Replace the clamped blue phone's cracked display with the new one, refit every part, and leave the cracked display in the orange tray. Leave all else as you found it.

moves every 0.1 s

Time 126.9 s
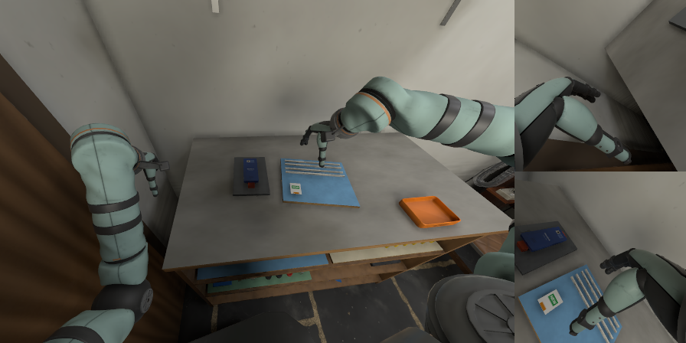C545 R545571344500600500469500595081t513490603i518589604m503590605e620529288 L437589329500600500531500405080t513510603i518411604m503411605e444602261 E482536

R499498499 L499498499
R499496498 L499496498e490497500
R500492498e500499501 L500492498e485493498
R500487498501500500500e500497501 L500487498501500500500e476486496
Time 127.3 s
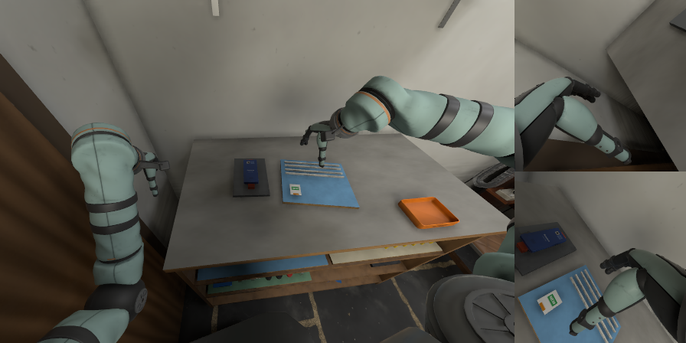C544 R545571345500600500469500595081t513490603i518589604m503590605e619531289 L437588329500600500531500405080t513510603i518411604m503411605e441602262 E482536

R500485498e499494501 L500485498e462479494
R499486498e499493502 L499487498e452474493
R498490499e498495503 L499491498e456475494
R499495500 L498496499499500499500e475484496
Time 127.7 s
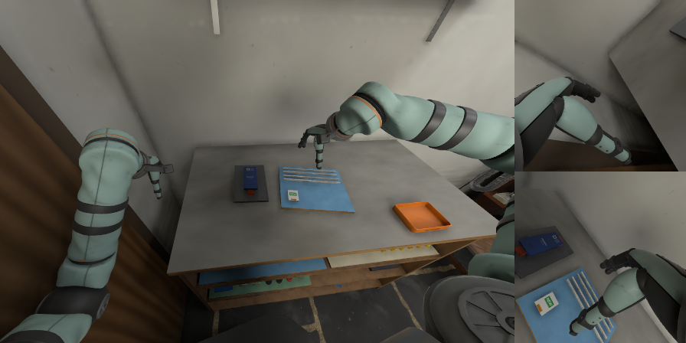C543 R544573348500600500469500595081t513490603i518589604m503590605e618533292 L436589332499600500531501405080t513510603i518411604m503411605e423599262 E482536

R499499499 L499499499500500500500
hold
hold
hold
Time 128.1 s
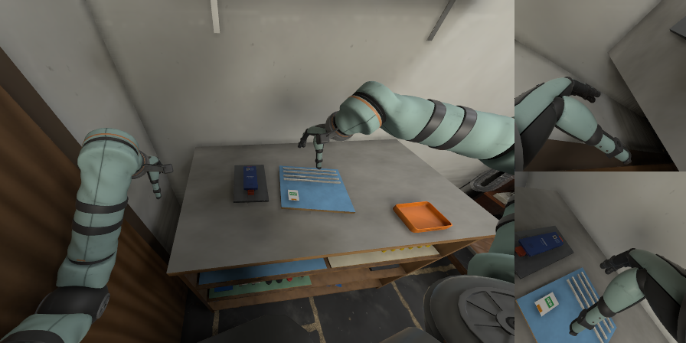C543 R544572347500600500469500595081t513490603i518589604m503590605e618533292 L437589332500600500531500405080t513510603i518411604m503411605e424599262 E482536

hold
hold
B500496496
B501487488
B502476477
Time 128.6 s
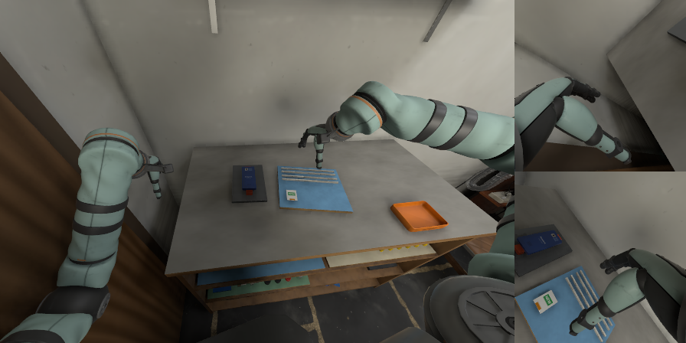C543 R544571348500600501469500595081t513490603i518589604m503590605e620533293 L438590332500600500531500405080t513510603i518411604m503411605e426599263 E482536

B503464465
B503454456
B504446449
B504441443
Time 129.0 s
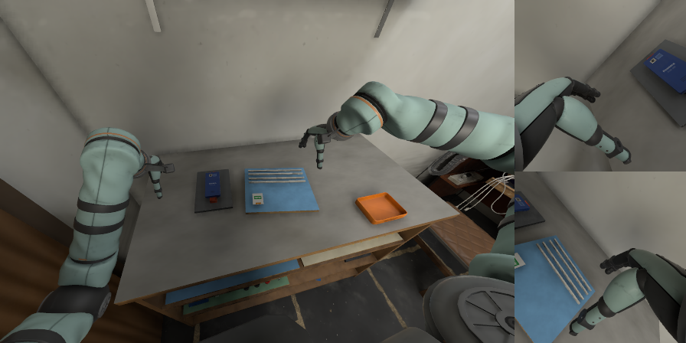C543 R545572348500600500469500595081t513490603i518589604m503590605e619533291 L438590332500600500531500405080t513510603i518411604m503411605e425598262 E482536

B503438440
B503437439
R500497497 B503439441
B503444445
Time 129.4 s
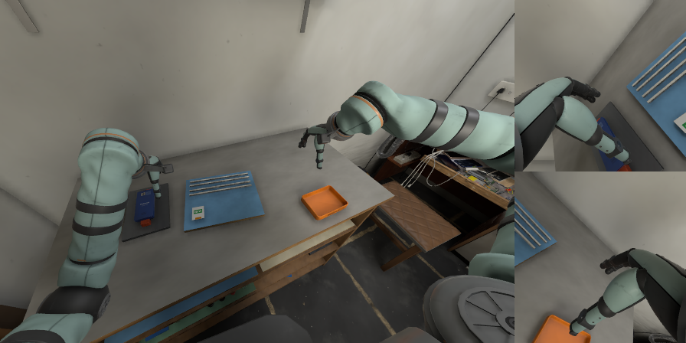C543 R544572347500600500469500595081t513490603i518589604m503590605e618533291 L437589332500600500531500405080t513510603i518411604m503411605e424599261 E482536

B503450452
B503459460
B502469470
B502480481
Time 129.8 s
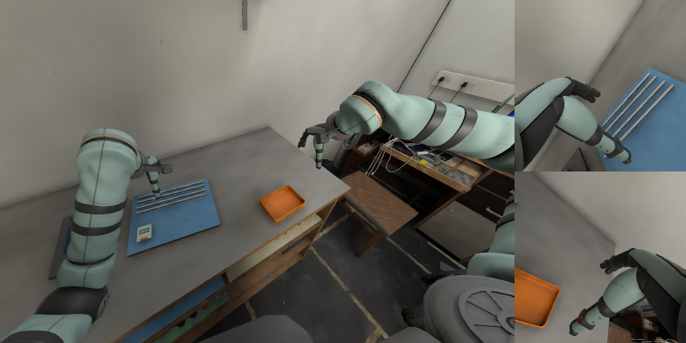C543 R543572347499600500469500595081t513490603i518589604m503590605e616533291 L436589331499600500531500405080t513510603i518411604m503411605e422599261 E482536

hold
hold
hold
hold
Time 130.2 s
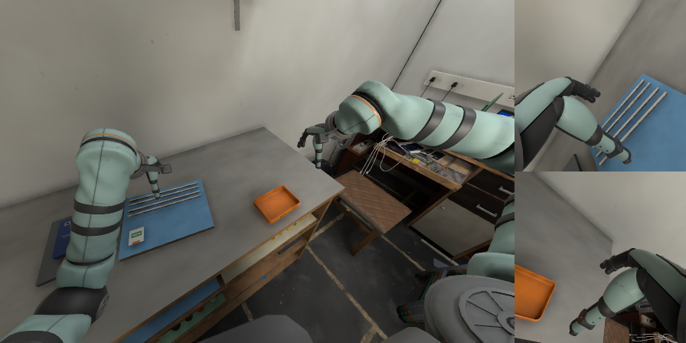C543 R543572347500600500469500595081t513490603i518589604m503590605e619533293 L436590332500600500531500405080t513510603i518411604m503411605e425599262 E482536

hold
hold
hold
hold
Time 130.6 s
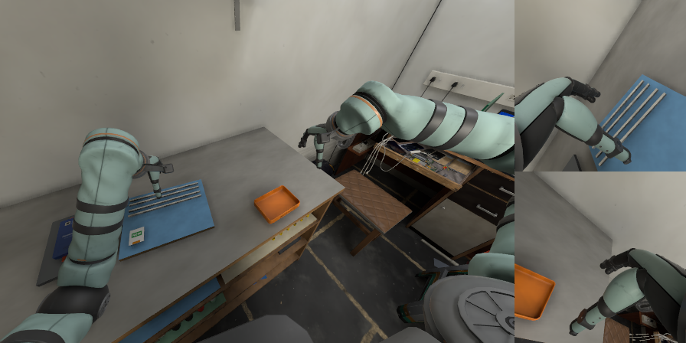C543 R544572348500600500469500595081t513490603i518589604m503590605e618533292 L437589332500600500531500405080t513510603i518411604m503411605e424599262 E482536

hold
hold
E502500
E519504
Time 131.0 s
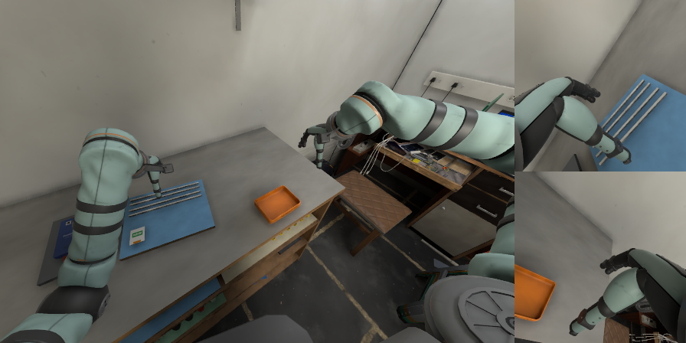C543 R544572348500600500469500595081t513490603i518589604m503590605e619533292 L437589332500600500531500405080t513510603i518411604m503411605e425599262 E483536

E548509
E576514
E589516
E580515
